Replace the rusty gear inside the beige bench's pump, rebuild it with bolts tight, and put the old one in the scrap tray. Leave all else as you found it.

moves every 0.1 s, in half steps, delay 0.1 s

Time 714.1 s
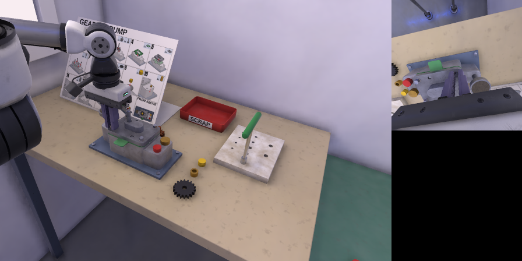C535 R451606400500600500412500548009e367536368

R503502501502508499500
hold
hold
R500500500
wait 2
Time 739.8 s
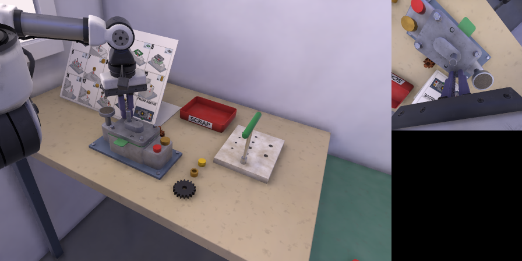C535 R458606414500600500407500464009e375537378

R498500501500610500500
R498502501500594500500
R498502501501574502500
R498502501501544502500
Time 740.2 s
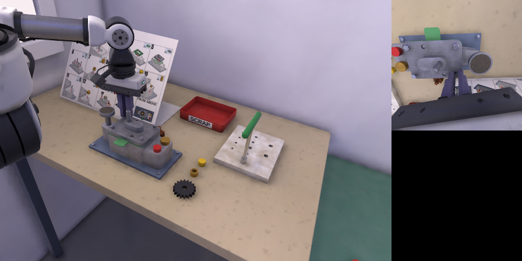C535 R458606414500600500406500533009e375539378

hold
R500502500500502500500
hold
R500502500500498500508
hold
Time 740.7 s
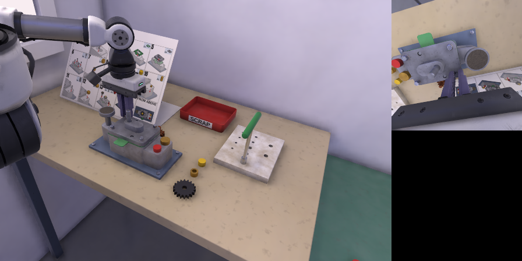C535 R458606414500600500411500546009e375539378

hold
R501500502500500500500
hold
hold
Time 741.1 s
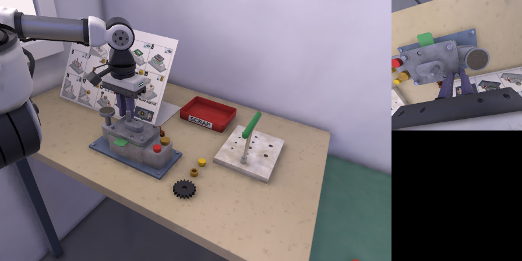C535 R458606414500600500411500546017e375539378

R499500498500496500500
R499500498500474500500
R500500500500446500500
R500500500500418500500e501500502
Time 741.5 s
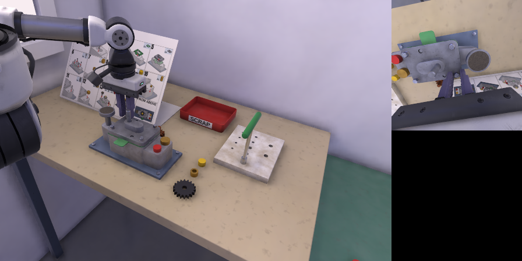C535 R458606414500600500406500535017e375539378

R500500500500398500500
R500500500500390500500
R500502500500388500500
R500500500500388500500
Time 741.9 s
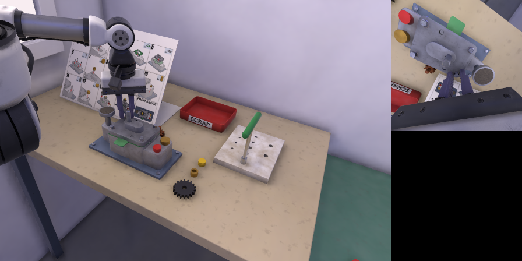C535 R458606414500600500406500466017e375538379

R500500500500386500500
R500498500500386500500
R500498500500388500500
R500500500500388500500
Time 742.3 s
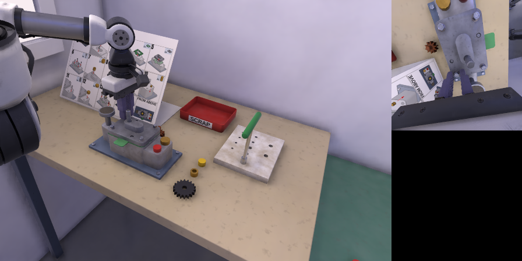C535 R458606414500600500459500409017e376536379

R501502502500388500500e500496500
R501500502502388499500
R501500502502388499500
R500500500500386500500
